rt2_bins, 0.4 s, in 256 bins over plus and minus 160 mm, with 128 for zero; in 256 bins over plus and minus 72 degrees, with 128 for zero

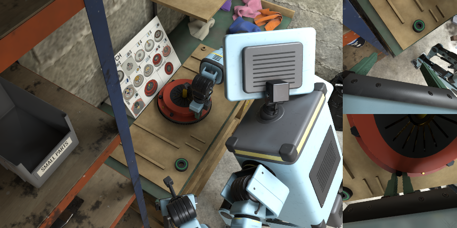R 427 -20 73, 0 0 -100, 2 -100 0, 14. L 289 398 154, 33 -35 -88, -72 -70 0, 110. Base. Camera 89 723 1237, 31 -48 -82, -84 -55 0

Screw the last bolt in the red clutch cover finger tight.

0 128 130 128 128 128 95 255 128 128 128 128 128 128 0 128 128 128
